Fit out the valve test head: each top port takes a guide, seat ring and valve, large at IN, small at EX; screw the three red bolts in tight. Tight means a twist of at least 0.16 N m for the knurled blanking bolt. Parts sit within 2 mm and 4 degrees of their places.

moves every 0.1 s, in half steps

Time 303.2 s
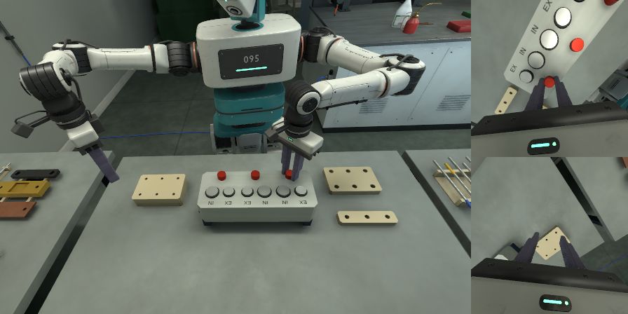C545 R402613352500600500436500577055e371560419 L529636361500600500435500576025e598575389

L500500500
L500500500500504500500
L500500500500504500525
hold
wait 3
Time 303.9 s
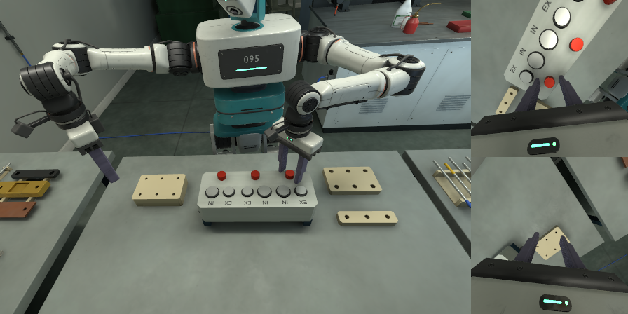C545 R402613352500600500436500577055e371560419 L529636361500600500436500577050e598575389

hold
L500492500
L500474500
L514456501500496500500
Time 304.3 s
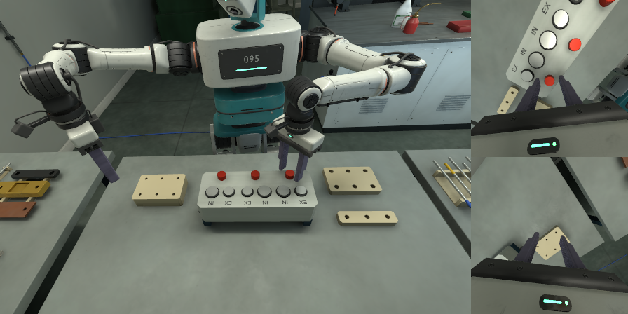C545 R402613352500600500436500577055e371560419 L529634361500600500436500577050e598573389

L545448505500484500500e537468523
L573448510500474500500
L589450512500470500500
L591454512500468500500
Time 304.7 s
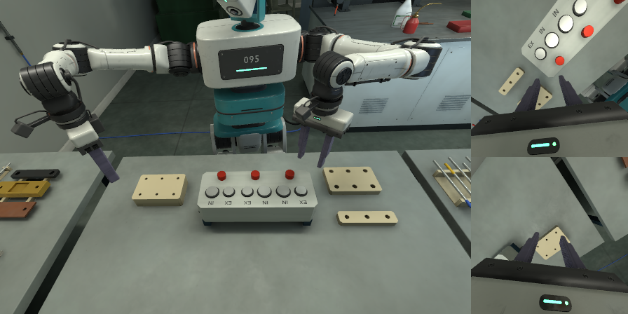C545 R402613352500600500436500577055e371560419 L545621363500600499422500563050e609568397

L591454512501468499500
L591454512501470499500
L591456512501470499500
L583466512501472499500
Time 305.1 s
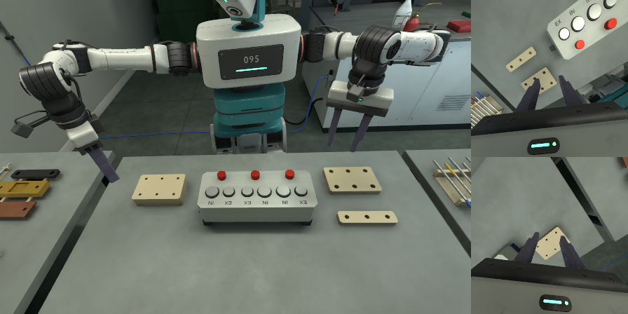C545 R402613352500600500436500577055e371560419 L565612366500600500410500543050e621566409

L559486509501478499500
L534504505501486499500
L514506501
hold
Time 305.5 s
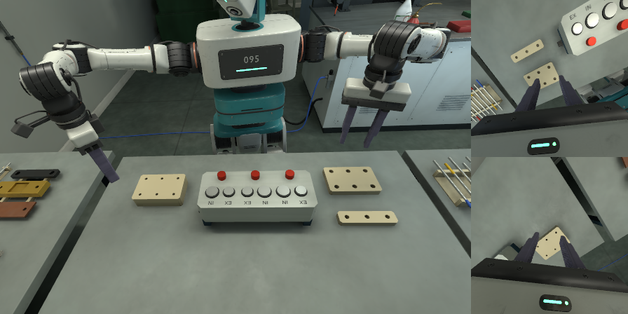C545 R402613352500600500436500577055e371560419 L571611367500600500406500535050e625566414

hold
hold
hold
hold
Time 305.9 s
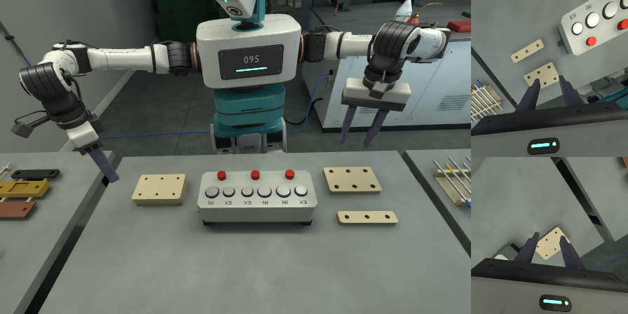C545 R402613352500600500436500577055e371560419 L571611367500600500406500535050e625566414

hold
hold
hold
hold
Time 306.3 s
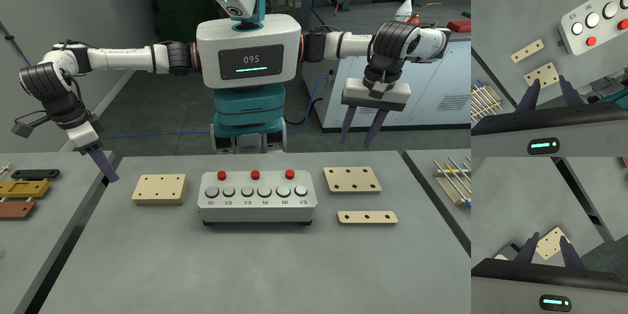C545 R402613352500600500436500577055e371560419 L571611367500600500406500535050e625566414

done
